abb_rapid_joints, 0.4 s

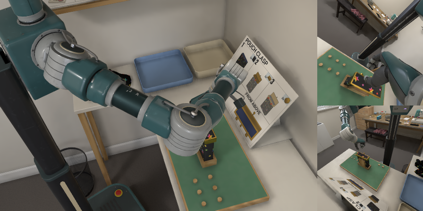R joints 57 62 -73 91 -78 103 49, 394 -307 246, 0 0 -100, -93 36 0, 28, tips 15 25 124, 23 68 125, 7 68 125, -10 40 65, -21 39 60. Torso joints 906. Base. Camera -58 -823 1066, 34 61 -72, 82 -57 -9
MoveAbsJ [56.7,62.1,-72.6,91.0,-77.9,102.6,49.4], vmax, fine, tool0;
g_MoveTo 28.1;
Set_thumb [15.2,25.1,124.3];
Set_index [23.3,68.0,125.0];
Set_middle [6.8,68.4,125.2];
Set_ring [-9.9,39.9,65.5];
Set_little [-21.4,39.1,59.5];
Set_torso [905.7];
Set_base [0.0,0.0,0.0];

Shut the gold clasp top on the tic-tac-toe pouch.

MoveAbsJ [57.1,62.6,-72.3,91.9,-77.4,103.1,49.9], vmax, fine, tool0;
g_MoveTo 42.3;
Set_thumb [15.2,16.1,124.3];
Set_index [23.4,76.9,125.0];
Set_middle [5.8,77.4,125.2];
Set_ring [-9.9,40.0,64.9];
Set_little [-20.9,39.4,58.6];
